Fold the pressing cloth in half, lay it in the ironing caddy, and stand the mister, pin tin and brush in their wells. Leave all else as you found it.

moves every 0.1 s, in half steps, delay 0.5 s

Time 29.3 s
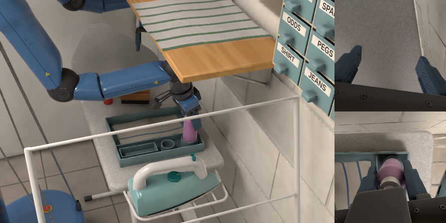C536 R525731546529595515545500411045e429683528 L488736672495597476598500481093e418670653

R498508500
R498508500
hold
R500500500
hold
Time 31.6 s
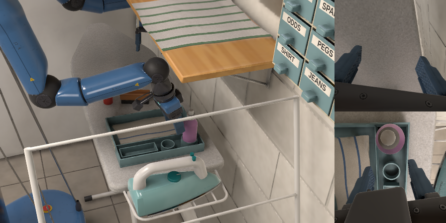C536 R508730541525596513546500411060e415688526 L488735672495597476598500481093e418670653

R437482582497496507500
R442476585497494507500
R444474587499494506500
R446474589499496504500
R444474589499496504500
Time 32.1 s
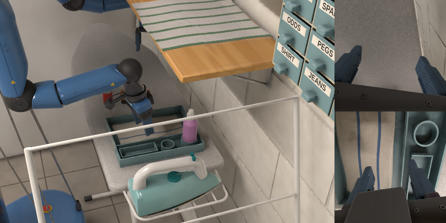C536 R482738554516598509551499414060e397690525 L488735672495597476598500481093e418670653

R440478586499496504500
R436482584501496504500
R435488578501496504500
R437496568500496502500
R446500554500496502505
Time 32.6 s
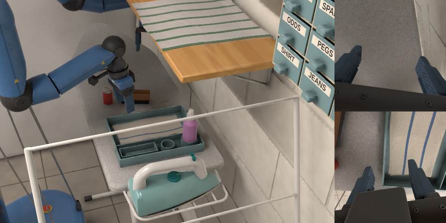C536 R466732578511599506554499416060e398690527 L488736672495597476598500481093e418670653

R460500539
R476500523502498502500
R490500510
hold
hold
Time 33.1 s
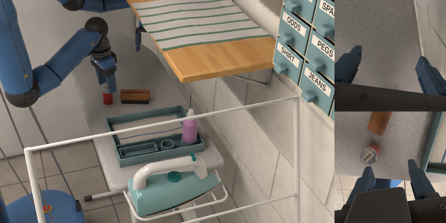C536 R449729598509599505557499418060e399690532 L488736672495597476598500481093e418670653

hold
hold
hold
R514516510
R528536520
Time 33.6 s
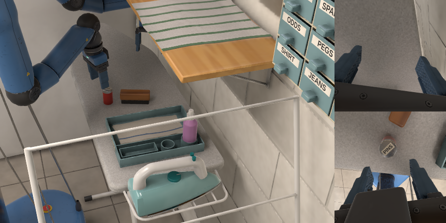C536 R444729602509599506558500419065e399690533 L488735672495597476598500481093e418670653

R530546521
R523548516
R512538510
R503526504
R500516500
R500510498500500500460
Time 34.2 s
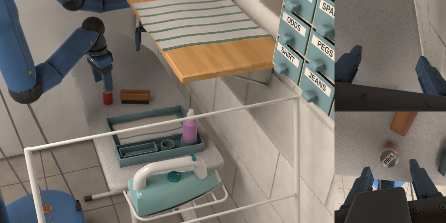C536 R449736606508599506558500419065e401689536 L488735672495597476598500481093e418670653

R500506500500500500460
R500504500500500500460
hold
R498500500500500500460
R498500500500500500460
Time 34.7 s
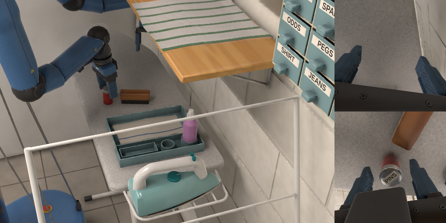C536 R451743607508599506558500419065e402689537 L488735672495597476598500481093e418670653

R500500498500500500464
hold
R500500500
hold
hold
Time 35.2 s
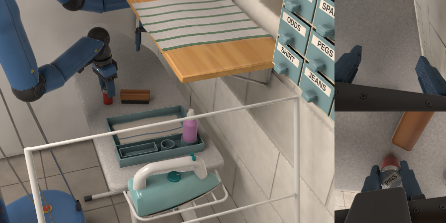C536 R451743607508599506558500419035e402689537 L488736672495597476598500481093e418670653

R502470498
R504444489500502500500
R518442462500504500500
R535456433500504500500
R547472419500504500500
R554486413498506498500
R561492416498506498500
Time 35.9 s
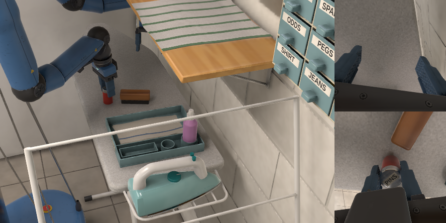C536 R451739606508599506558500419035e402689536 L488736672495597476598500481093e418670653

R563494420
R568494423498504500500
R570496427498506498500
R573498428500506498500
R575498428500504498500
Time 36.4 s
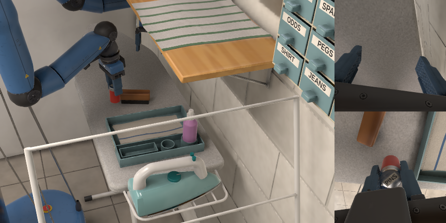C536 R462730587509599506554500416035e401690530 L488735672495597476598500481093e418670653

R574498426498504500500
R572498426498506500500
R570500425500506498500
R566502426500504498500
R557506433498504498500
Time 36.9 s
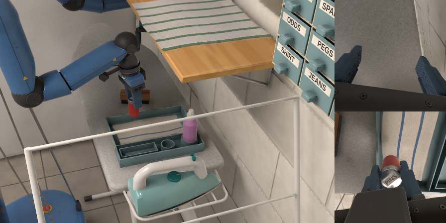C536 R481729567509599506551501414035e407689530 L488736672495597476598500481093e418670653

R547508445498504498500
R528514465
R511520484
R503514495
hold
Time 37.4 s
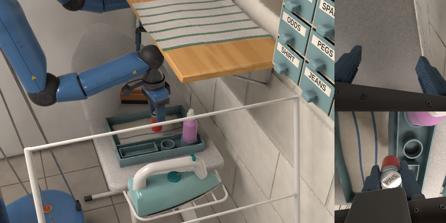C536 R500729547509599505547500412035e419687529 L488736672495597476598500481093e418670653

R500498500
hold
hold
hold
R500502500
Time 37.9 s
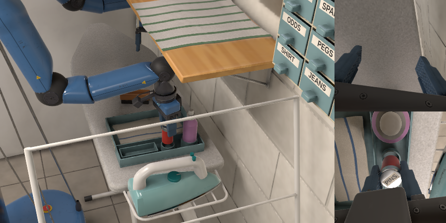C536 R505733540509599504546499411035e421686528 L488736672495597476598500481093e418670653

R500506500
R500508502
R500510500
R500510500
R500510500
R500510500
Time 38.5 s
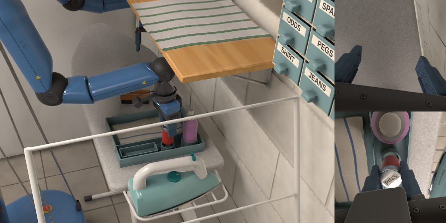C536 R506734540510599504546499411035e421686528 L488736672495597476598500481093e418670653

R500510500
R498510500
R498510500
R500510500
R500510500
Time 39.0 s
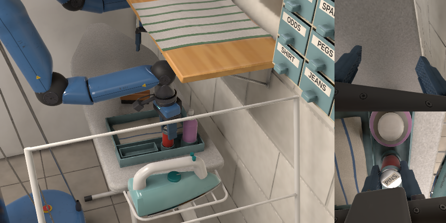C536 R506737540509599504546499411035e421686528 L488736672495597476598500481093e418670653

R500510500
R500510500
R500506498
R498502498
R498500500
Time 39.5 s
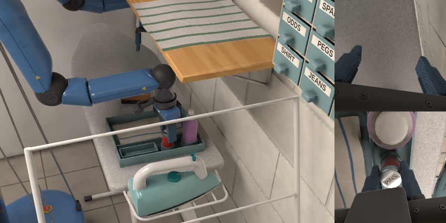C536 R506740540509599504546499411035e421686528 L488736672495597476598500481093e418670653

hold
hold
R500500500500500500515
hold
hold
hold
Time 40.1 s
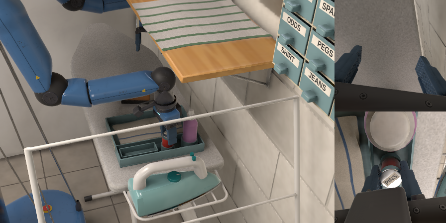C536 R506742540510599504546499411035e421686528 L488735672495597476598500481093e418670653

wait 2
R498484500502502500500
R497454505502504500500
R484444523502506498513
R465456553501512496500
R448474574501516496500
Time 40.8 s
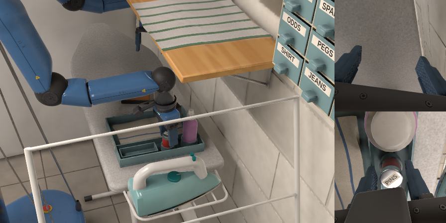C536 R506742540510599504546499411050e421686528 L488736672495597476598500481093e418670653

R442486585501518496500
R442494585503518495500
R442498585504516497500
R444500585504516497500
R444500585501518496500
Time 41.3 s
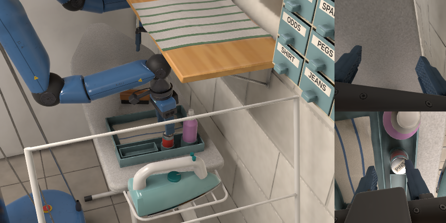C536 R501731548512599505539500408057e415688529 L488736672495597476598500481093e418670653

R442502585501518496500
R442500587503516495500
R444500585503516495500
R444500585502516498500
R445498581502516498500
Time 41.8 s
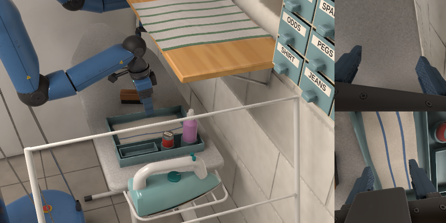C536 R485730572517598504523500403063e406689532 L488735672495597476598500481093e418670653

R450498574502514498500
R458498560502512498500
R469498544502510498500
R482500525
R494500511
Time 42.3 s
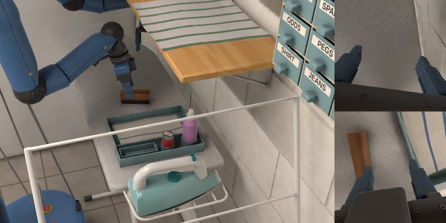C536 R469730595522598501507500400063e404689536 L488735672495597476598500481093e418670653

hold
hold
hold
R520508499
R542518499
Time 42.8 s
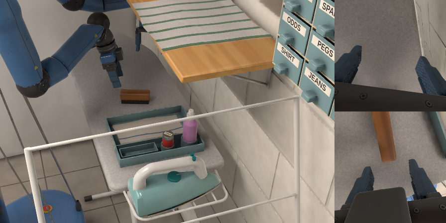C536 R460730608524597500498500400063e404688541 L488736672495597476598500481093e418670653

R557528498
R561536500498500500500
R551540499
R536538500
R518530499
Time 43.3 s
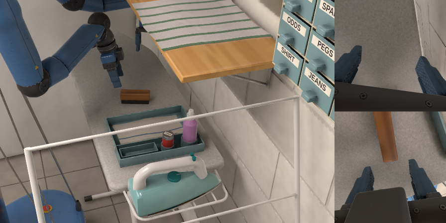C536 R463731608524597500498501400063e406688542 L488735672495597476598500481093e418670653

R506518499
R500512500
R500510500500500500460
R500508500500500500460
R500504500500500500460
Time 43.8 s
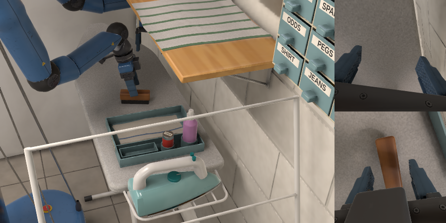C536 R477742607523597499498499400063e412686546 L488736672495597476598500481093e418670653

hold
hold
R498500498500500500460
R498500498500500500464
hold
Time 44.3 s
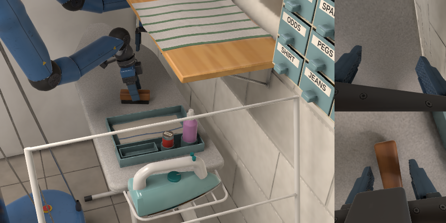C536 R477745607524597499498500400063e412686546 L488736672495597476598500481093e418670653

R500500500
hold
hold
R500472498502498500500
R502444487502496500500
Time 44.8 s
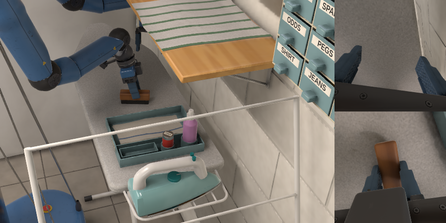C536 R477745607524597499498499400033e412686546 L488735672495597476598500481093e418670653

R505442457500492500500
R505454426498490500500
R506470408498488500500
R507484401500488500500
R509492399500490500500
R509496399498490498500
R509498401498488498500
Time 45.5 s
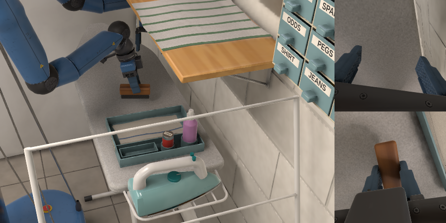C536 R478734599524597501504500400033e409688540 L488736672495597476598500481093e418670653

R509500401498488500500
R509502401500490500500
R509502399500490498500
R509500399498490498500
R507502403498490500500
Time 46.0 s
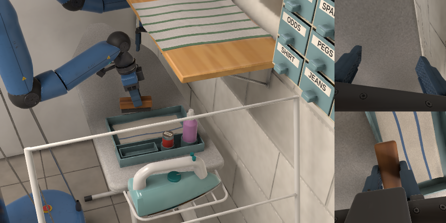C536 R480731571523597504515500401033e399690528 L488735672495597476598500481093e418670653

R507504413498490500500
R506508428498492500500
R505516457
R502520479
R501514494
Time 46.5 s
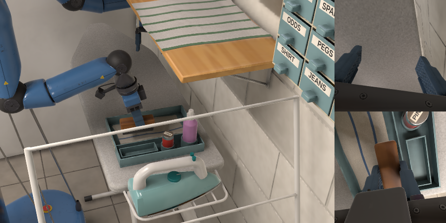C536 R482731546523597506525500403033e393690524 L488735672495597476598500481093e418670653

R500504498500498500500
hold
hold
R500508502
R500520502
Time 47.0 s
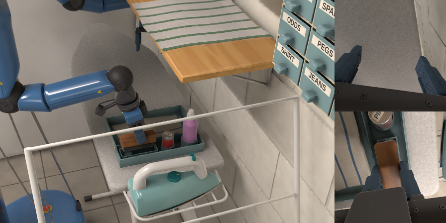C536 R483735533522597507529500404033e391690524 L488736672495597476598500481093e418670653

R500524502500502500500
R500522500
R500516500
R500512500
R500510500
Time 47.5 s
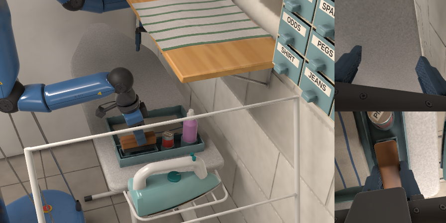C536 R483737533522597507530500405033e391690524 L488735672495597476598500481093e418670653

R500508500
R500504500
hold
hold
R498498500500500500514
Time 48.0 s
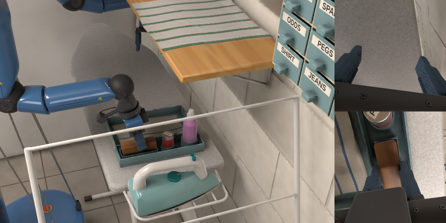C536 R484742533522597507529500404033e391690524 L488735672495597476598500481093e418670653

hold
R500500498
hold
R500498500
hold
R500494500500500498540
R500468500501500496540
R500438498503500491533
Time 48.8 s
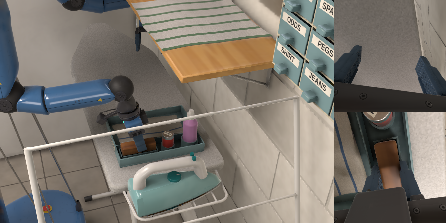C536 R483743533522597507529500404041e391690524 L488735672495597476598500481093e418670653

R492418499504500487500
R476416504505500485500
R447452519504500487500
R420498532502500489500
R408524530503498491500
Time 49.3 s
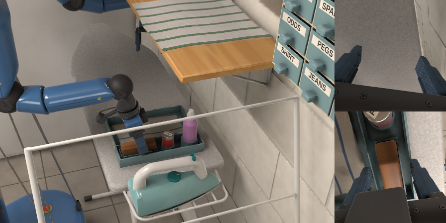C536 R484738533525597507529500404083e389690524 L488736672495597476598500481093e418670653

R406530518503498493500
R412516497
R427496476
R448486469500500502500
R469484473
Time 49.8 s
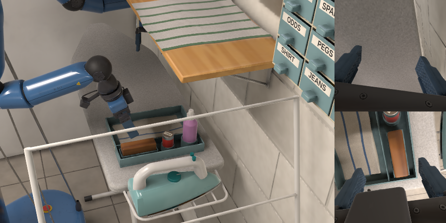C536 R471726537536593510529499404094e368687521 L488736672495597476598500481093e418670653

R487490484
hold
hold
hold
hold
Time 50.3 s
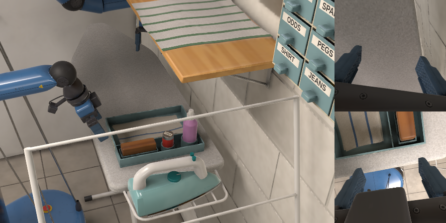C536 R452728535538592512530500405094e350679520 L488735672495597476598500481093e418670653

R498500500
hold
hold
hold
hold
